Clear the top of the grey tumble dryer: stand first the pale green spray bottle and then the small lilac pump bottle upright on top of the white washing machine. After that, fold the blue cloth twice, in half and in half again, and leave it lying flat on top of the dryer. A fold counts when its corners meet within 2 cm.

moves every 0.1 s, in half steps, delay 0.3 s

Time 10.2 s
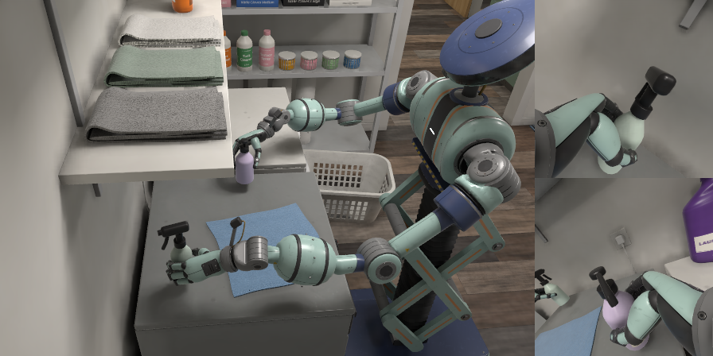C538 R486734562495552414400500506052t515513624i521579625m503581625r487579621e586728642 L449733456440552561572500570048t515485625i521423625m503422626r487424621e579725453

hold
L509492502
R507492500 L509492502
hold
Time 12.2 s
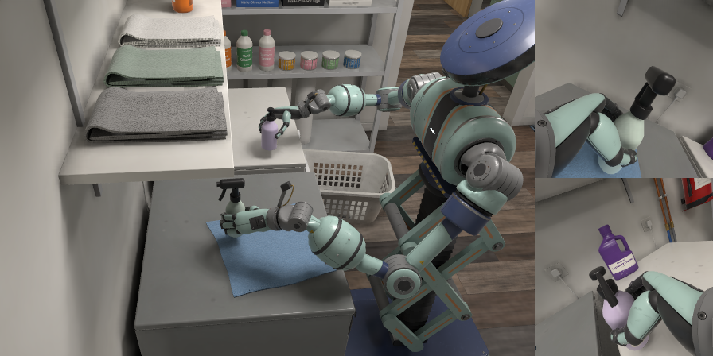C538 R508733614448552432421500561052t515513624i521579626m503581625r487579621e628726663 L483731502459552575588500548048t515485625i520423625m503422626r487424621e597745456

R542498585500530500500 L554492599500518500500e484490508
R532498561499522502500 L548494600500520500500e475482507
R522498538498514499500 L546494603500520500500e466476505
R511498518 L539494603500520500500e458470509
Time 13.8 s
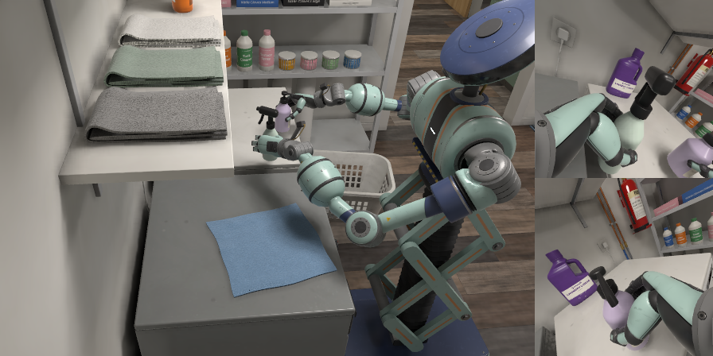C538 R520734642429552453445500584052t515513624i521579626m503581625r487579621e649732658 L506730594509551586600500490048t515485625i520423625m503422626r487424621e575726482

L504536525e498472543
L505542504500500500500e507500528
L510538497e509510522
L512528494500500500500e507512515
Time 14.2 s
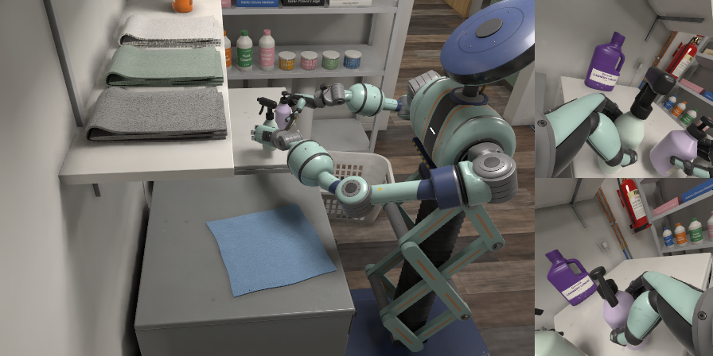C538 R520734642429552453445500584052t515513624i521579626m503581625r487579621e649732658 L506734611519552584598500478048t515485625i520423625m503422626r487424621e568708495

L512510497
L512502497
Lt500468492m501512497
hold
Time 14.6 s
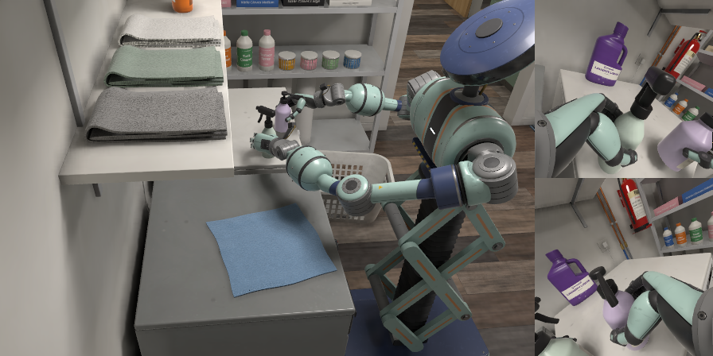C538 R520734642429552453445500584052t515513624i521579626m503581625r487579621e649732658 L505742611519551584598500478048t516485625i521423625m504422626r487424621e569709499

hold
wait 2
R503496500
R501498498
hold
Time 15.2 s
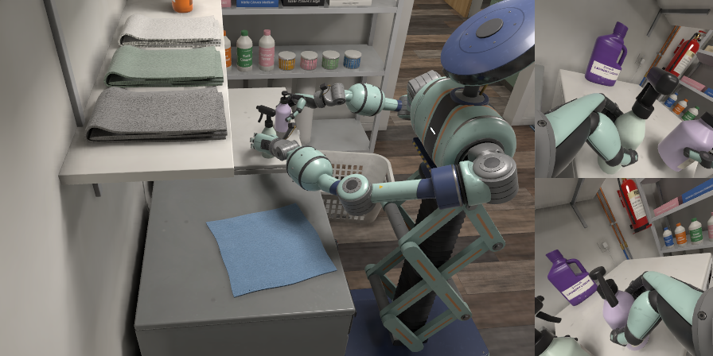C538 R520734642428552453445500584052t515513624i521579626m503581625r487579621e649732658 L505742612519551584598500478048t516486625i521424625m504422626r487424621e569709499

hold
R504496501
L514500495t499475495i500514498m500509498r501503500
R504498501 Lt500491499i500505499m500503499r500501500
R504500501 Lt500501500i500499500m500499500r500499500
R504502501
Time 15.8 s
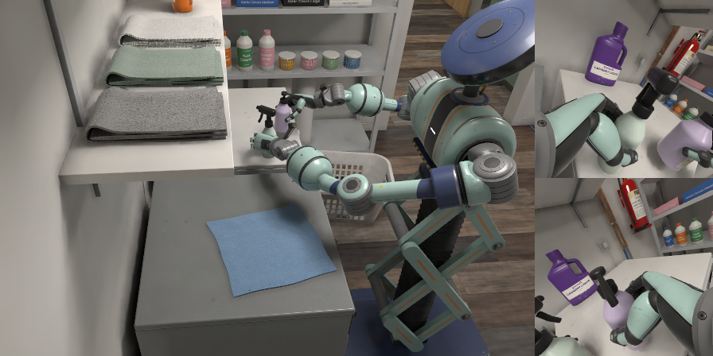C538 R520734642428552453445500584052t515513624i521579626m503581625r487579621e649732658 L505742612519551584598500478048t516486625i521424625m504422626r487424621e569709499

R503502500 Li500499500m500499500r500499500
R504502498 Lt499500500i500499500m500499500r500499500
R506502499 L512494494t499502500i500497500m500497500r500497500
R504502501 L511490486t499505500i500493500m500494500r500493500
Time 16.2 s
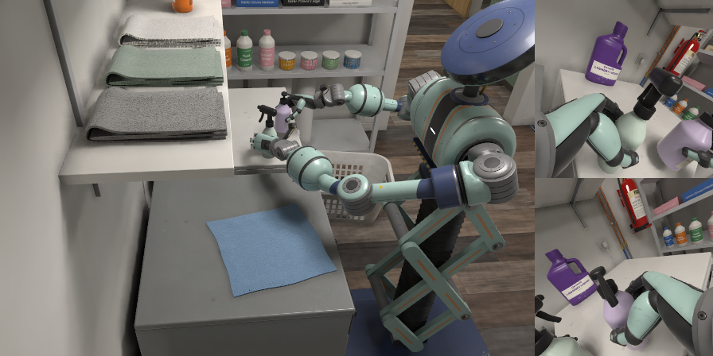C538 R520734642429552453445500584052t515513624i521579626m503581625r487579621e649732657 L505743612519551584598500478052t516488625i521422625m504421625r488423621e569710499

R504502501 L508482476t499508499i500491500m500491500r500490500
R504510501 L505470459t499509499i500489500m500490500r500489500e487488463
R506520499 L501460444t499509500i500489500m500489500r500489500e479472447
R506528499 L499458437t500509500i500489500m500489500r500489500e480468443
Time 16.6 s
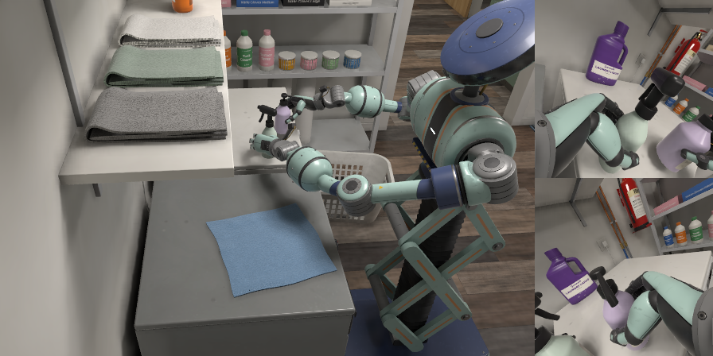C538 R520736642429552453445500583052t515513624i521579626m503581625r487579621e650733657 L505742610519551584598500478060t516492625i521417625m504416626r488418621e569710496

R504528501 L499458440t500507500r500491500e486476448
R504522501 L504468454
R504512501 L507478470
L508488486
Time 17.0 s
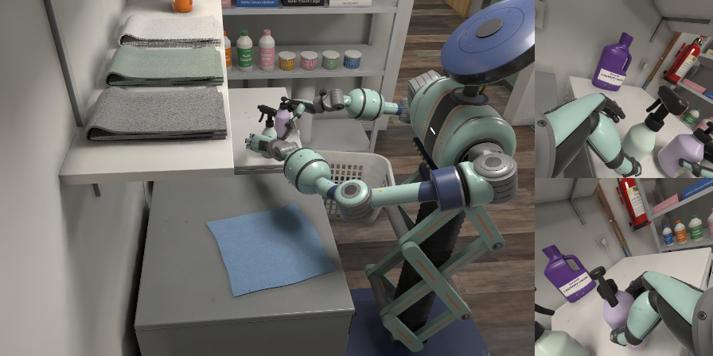C538 R520740642429552453445500583052t515513624i521579626m503581625r487579621e651734655 L502736600518551584598500479083t515502624i521405625m504404626r488405621e565705486

hold
hold
hold
hold
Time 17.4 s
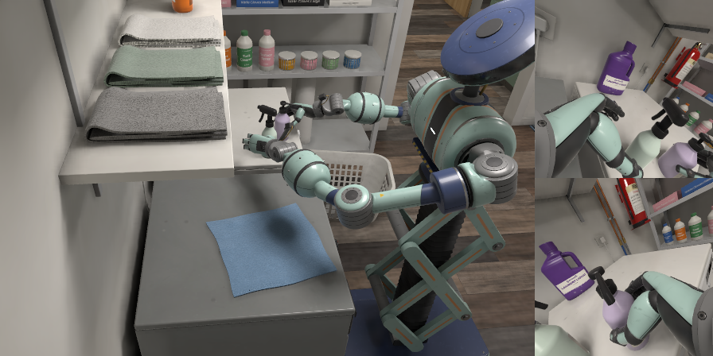C538 R520744642428552453445500583052t515513624i521579626m504581625r487579621e651736654 L501731593519551584598500478090t515506624i521401625m504400626r488400621e564703479

hold
L510498500
L508500499
hold
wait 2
